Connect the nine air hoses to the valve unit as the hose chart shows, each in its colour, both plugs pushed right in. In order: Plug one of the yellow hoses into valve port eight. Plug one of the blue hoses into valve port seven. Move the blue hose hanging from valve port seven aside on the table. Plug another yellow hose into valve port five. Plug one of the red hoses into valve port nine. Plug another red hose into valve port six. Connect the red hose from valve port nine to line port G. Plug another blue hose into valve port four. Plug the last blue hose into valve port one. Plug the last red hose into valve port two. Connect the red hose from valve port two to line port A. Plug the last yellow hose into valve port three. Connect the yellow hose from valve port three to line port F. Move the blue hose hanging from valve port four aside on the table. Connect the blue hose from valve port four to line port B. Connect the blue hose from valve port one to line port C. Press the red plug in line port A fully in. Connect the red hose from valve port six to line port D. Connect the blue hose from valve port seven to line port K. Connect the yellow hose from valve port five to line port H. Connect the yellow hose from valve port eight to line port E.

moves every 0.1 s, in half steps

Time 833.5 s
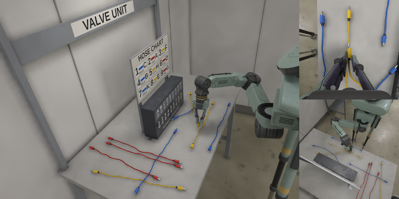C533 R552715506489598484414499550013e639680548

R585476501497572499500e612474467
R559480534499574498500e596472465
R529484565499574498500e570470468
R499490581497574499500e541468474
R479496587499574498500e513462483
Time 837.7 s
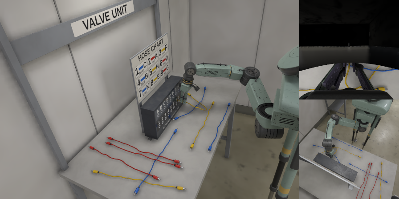C533 R533712562483598510551500586013e631670546

R488498507
R495500503502502503500
R503500498500500500500
R505498497
hold
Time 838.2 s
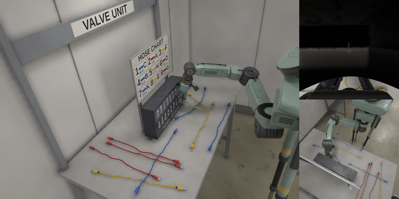C533 R532712563482598510551500586013e631670546

hold
R502498499500500500500
hold
hold
R502498499
R500500500
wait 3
R500500500500500500512
hold
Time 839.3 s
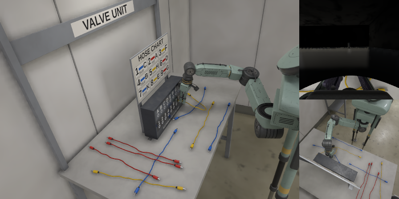C533 R532712563482598510551500586014e631670546

hold
hold
hold
R508482495
R520460490
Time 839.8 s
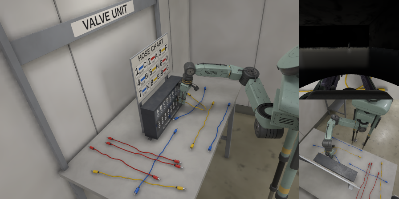C533 R532712562482598510551500586026e631670546

R542454502500508500500
R564466526500518500508e549482488
R572488559500530500500e556490488
R572508585499544498500e544498491
R569520598499554498500e532502494
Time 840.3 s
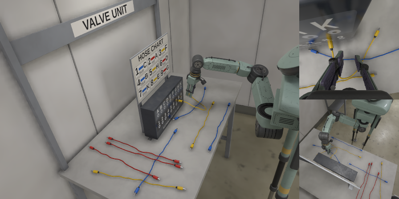C533 R547704570484598513565500576033e643667543

R566522598499560498500e523502495
R566520598500564500500e515500498
R565520596500564500500e509502499
R566520598502564499500e500500500
R566520598502562499500e492504503
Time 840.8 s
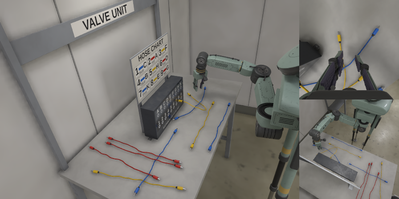C533 R565710596494598518596501529034e646667543

R564520594502556499500e485508507
R560522588502550499500e482514509
R551526574502538499500e480516510
R541532562500528500500e484518508
R527532542502516499500
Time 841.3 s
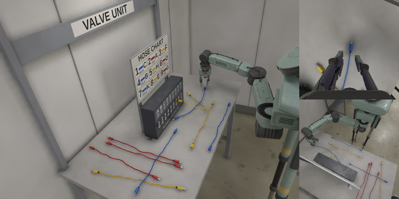C533 R581716619503598519599500484034e642671545

R512528519
R502520506
R501512502
hold
hold
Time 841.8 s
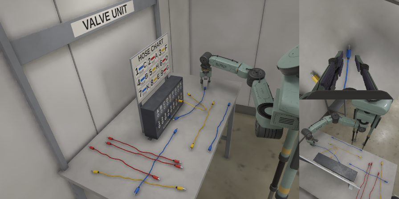C533 R583721623504598519598500479034e642674546

hold
R495514496500506500500
R495528492500512500493
R496532493500512500500
R498528497501508502490
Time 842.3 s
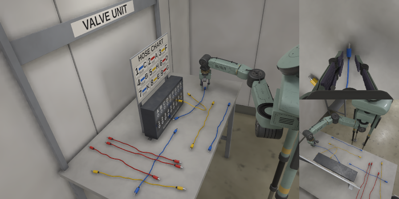C533 R582726622506598519596500473030e642675546

R499520498
R500512500
hold
R499502498
R499502498499500498476
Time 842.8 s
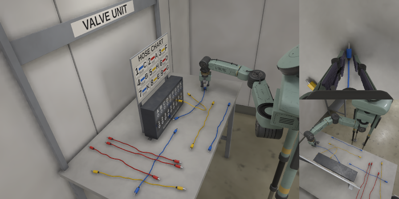C533 R582729622505598520596501472024e643677547

hold
hold
hold
hold
hold
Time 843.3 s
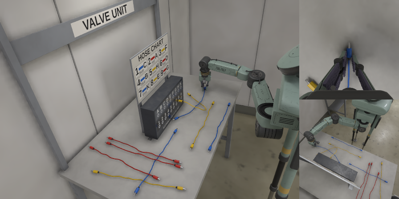C533 R582729622506598519596500472014e643677547

hold
hold
R501476497
R501448490500498500500e502470492
R500424469501492502500e516456485
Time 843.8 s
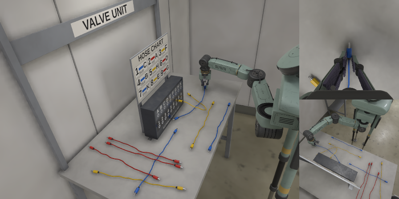C533 R582726621506598519596500472014e643674546

R502414442498486501500e533452477
R503414415498482501500e547448470
R502414397498478501500
R503420392497476499500e551476473
R503420389497474499500e544484477
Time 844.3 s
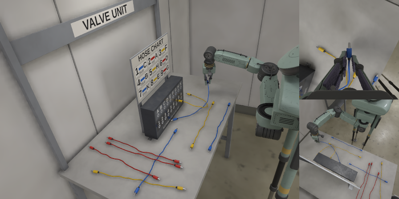C533 R583701599501598521599501489013e655663538

R503420389497472499500e538488478
R502420390497470499500e530492484
R502420390501468502500e526496486
R502420390503466505500e530492481
R503420392509466514500e538492474
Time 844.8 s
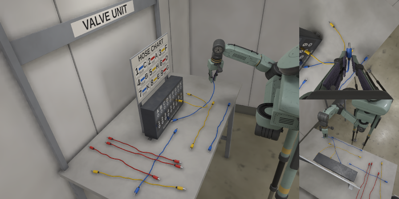C533 R583682572495597522599502514013e665660532

R500418391514466519500e546496471
R501420393517466523500e544500472
R498422392518466524500e542496469
R487430390517466523500e526494477
R470444392512464519500e496496500
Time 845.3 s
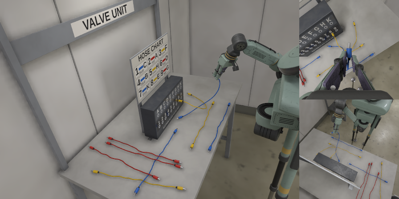C533 R583659540467589532586515548013e676658525

R439494425501464502500e452498533
R413546467492466484500e410504559
R403582507488468470500e392510565
R410594530489470467500e396512553
R418598539491470468500e406516542
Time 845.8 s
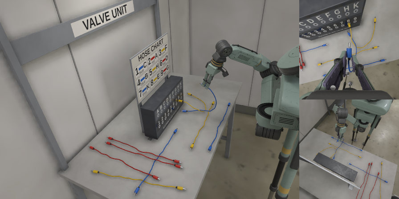C533 R562671534474595517570506572014e655659537

R422596545494472475500e414524535
R418598547498474485500e426536532
R417600548500478496500e441548530
R423594543501482502500
R435582539502486503500
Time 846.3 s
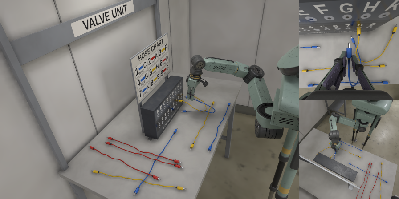C533 R541697545484598509552501585013e635669545

R451570531502492503500
R466560521
R480544513e496518505
R488530507501500502500
R496514505
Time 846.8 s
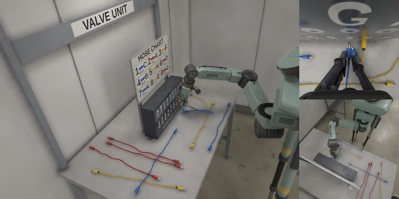C533 R533711550483598509549500587013e630676548

hold
hold
hold
hold
R498500501
